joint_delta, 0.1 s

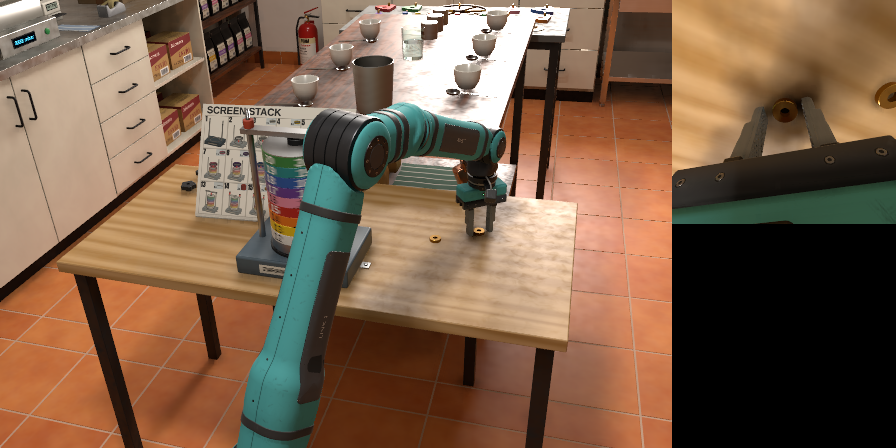R joints -5 24 90 0 65 -53, 861 76 14, 0 0 -100, -85 52 0, 41. Base. Camera -422 -681 876, 62 61 -49, 67 -74 -6

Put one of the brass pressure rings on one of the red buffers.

R499500500500500501459 B500500500
